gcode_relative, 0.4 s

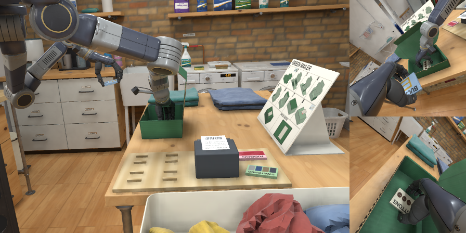R 575 29 882, 1 0 -100, 74 68 1, 67, tips 15 5 124, 21 88 126, 4 88 125, -13 88 122, -27 88 110. L 437 191 1073, 15 -8 -99, -85 50 -17, 50, tips 16 -13 124, 21 -78 125, 4 -78 126, -12 -78 122, -27 -74 109. Base. Camera -206 -981 1283, 62 73 -28, 75 -65 -5

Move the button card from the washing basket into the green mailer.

T1 G91 G1 X-9.5 Y-7.2 Z84.7 A0.1 B-0.1 C-2.0 S96.0
T1 M100 (thumb) 0.0 -14.0 -0.9
T1 M100 (index) 0.1 14.1 -0.9
T1 M100 (middle) 0.0 15.1 0.1
T1 M100 (ring) 0.0 14.9 0.2
T1 M100 (little) -0.5 12.4 -5.9
T2 G91 G1 X0.0 Y0.0 Z0.0 A0.0 B0.0 C0.0 S35.4
